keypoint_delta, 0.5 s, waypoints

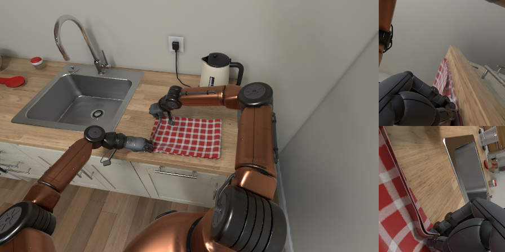R -148 660 570, 7 95 30, -99 2 15, 0, tips 13 31 105, 18 41 105, 3 39 106, -11 39 103. L -170 661 383, 41 87 25, -91 39 15, 0, tips 13 -34 105, 18 -42 105, 2 -43 107, -11 -39 103. Head -36 52. Camera 687, 0 79 61, 100 0 0

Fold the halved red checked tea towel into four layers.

R498496501505500500494501501t500495498i499514500m500519501r499520501 L499496500495501500503497499t500507498i500486500m500484499r498479501
